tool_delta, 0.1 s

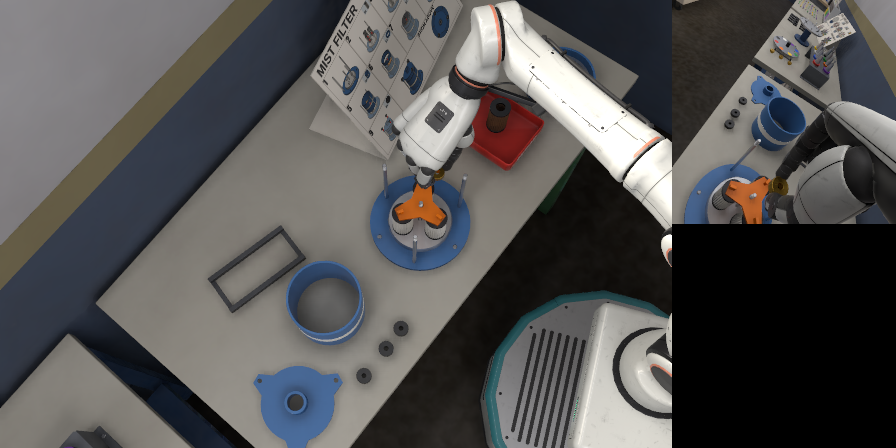R 71 1189 488, 1 100 0, -73 1 -68, 7, tips 21 47 176, 22 87 178, 9 63 89, -14 60 80, -31 59 72. Camera 2308, -9 95 31, 100 9 0

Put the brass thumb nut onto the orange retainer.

R490521502499499500493t502518495i502484495m500500500r500500500l501500500
